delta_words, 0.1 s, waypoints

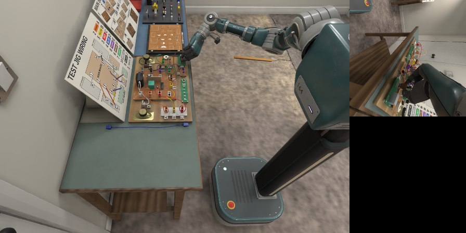R 53 714 866, -76 65 -2, 1 -1 -100, 3, tips 14 34 124, 16 59 125, 7 45 63, -10 43 56, -22 42 51. Base. Camera 1550, 1 82 57, 100 -1 0

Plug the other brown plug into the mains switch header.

R down 1 tipaway 0 close 3t503515495i502485494m500500500r500500500l501499501 B500500500
